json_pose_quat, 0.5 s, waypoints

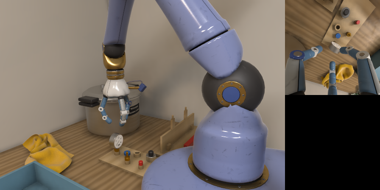R 415 -210 136, -1 0 -100, 24 97 0, 51, tips 0 -39 146, 26 15 146, -27 16 146. Base. Camera 80 455 413, 33 -91 -25, -94 -34 -3
{"arm": {"position": [0.415, -0.210, 0.136], "rotation": [0.005, -0.123, -0.992, -0.002], "gripper": 0.051, "thumb": [0.000, -0.039, 0.146], "index": [0.026, 0.015, 0.146], "middle": [-0.027, 0.016, 0.146]}, "base": [0.000, 0.000, 0.000]}

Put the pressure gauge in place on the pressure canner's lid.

{"arm": {"position": [0.417, -0.209, 0.116], "rotation": [-0.001, -0.124, -0.992, -0.001], "gripper": 0.052, "thumb": [0.000, -0.034, 0.146], "index": [0.030, 0.017, 0.146], "middle": [-0.029, 0.017, 0.147]}}
